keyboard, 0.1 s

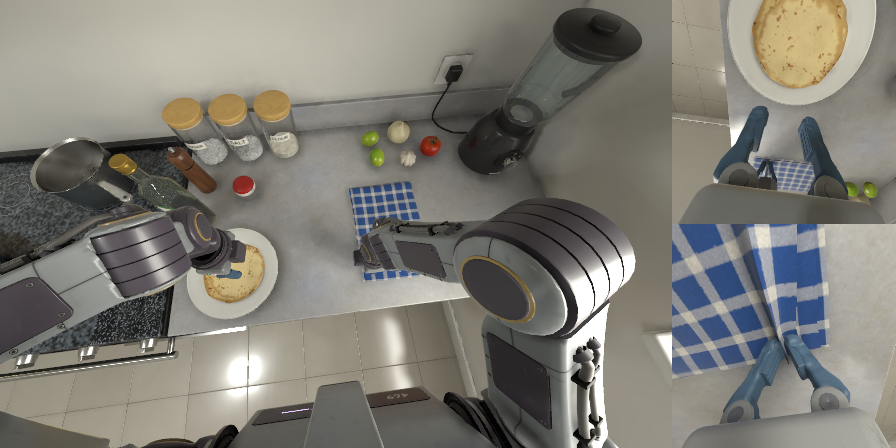R 87 607 122, 1 100 0, 12 0 -99, 2. L -206 455 94, 0 100 0, -3 0 100, 33. Base. Head -7 69. Camera 1536, 0 93 36, 100 0 0

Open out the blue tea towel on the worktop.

R> d3 r6 w1 z2
